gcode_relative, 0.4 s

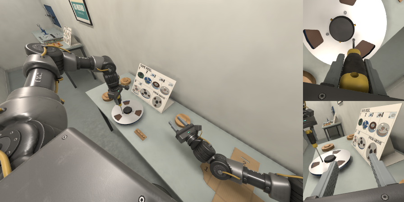R 497 96 211, 50 86 -9, 86 -50 0, 55. L 469 517 183, 0 0 -100, -97 -26 0, 33. Base. Head 30 46. Camera 119 40 749, 60 35 -72, 50 -87 0

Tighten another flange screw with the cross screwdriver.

T2 G91 G1 X0.3 Y-0.2 Z0.0 A0.2 B-0.1 C-6.7 S0.5
